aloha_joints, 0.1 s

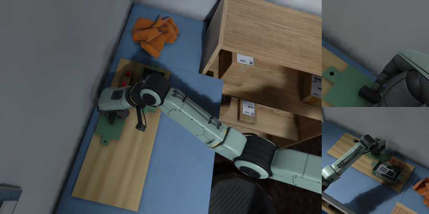R joints -19 45 60 11 -70 -17, 783 305 901, 0 0 -100, 81 59 0, 15, tips 19 32 148, 21 80 150, 8 52 90, -13 48 80. Torso joints 626. Camera 518 455 1684, 21 -36 -91, -65 -74 14
[-0.336, 0.781, 1.051, 0.192, -1.213, -0.304, 0.13, 0.019, 0.032, 0.148, 0.021, 0.080, 0.150, 0.008, 0.052, 0.090, -0.013, 0.048, 0.080, 0.626]

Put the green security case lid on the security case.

[-0.336, 0.782, 1.050, 0.192, -1.213, -0.304, 0.12, 0.019, 0.033, 0.148, 0.021, 0.078, 0.150, 0.008, 0.052, 0.090, -0.012, 0.048, 0.080, 0.626]
